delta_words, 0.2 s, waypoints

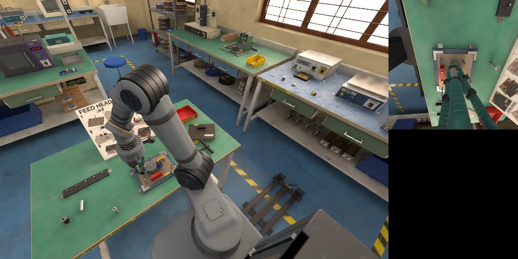R -252 672 376, 0 100 0, -99 0 16, 19. Base. Camera 762, 0 72 69, 100 0 0

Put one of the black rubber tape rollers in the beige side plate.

R left 1 down 5 tipaway 0 close 8 B500500500
